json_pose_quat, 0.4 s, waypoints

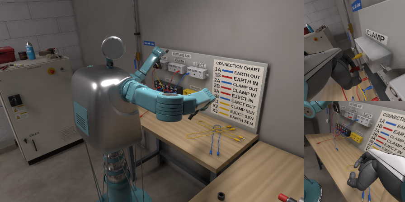R 315 -351 230, -18 39 -90, 91 42 0, 8, tips 17 30 106, 18 63 108, 7 44 74. L 640 278 312, 43 3 -90, 5 -100 -1, 3, tips 18 -32 106, 19 -55 107, 7 -45 62. Base. Camera -460 -1013 790, 56 72 -41, 77 -64 -6
{"right": {"position": [0.315, -0.351, 0.230], "rotation": [0.185, -0.526, -0.822, -0.117], "gripper": 0.008, "thumb": [0.017, 0.030, 0.106], "index": [0.018, 0.063, 0.108], "middle": [0.007, 0.044, 0.074]}, "left": {"position": [0.640, 0.278, 0.312], "rotation": [0.013, -0.975, -0.024, -0.221], "gripper": 0.003, "thumb": [0.018, -0.032, 0.106], "index": [0.019, -0.055, 0.107], "middle": [0.007, -0.045, 0.062]}, "base": [0.000, 0.000, 0.000]}

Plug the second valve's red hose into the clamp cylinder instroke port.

{"right": {"thumb": [0.017, 0.030, 0.107]}, "left": {"position": [0.655, 0.280, 0.311], "rotation": [0.021, -0.975, -0.052, -0.214], "gripper": 0.000, "thumb": [0.018, -0.034, 0.105], "index": [0.020, -0.049, 0.105], "middle": [0.007, -0.044, 0.063]}}
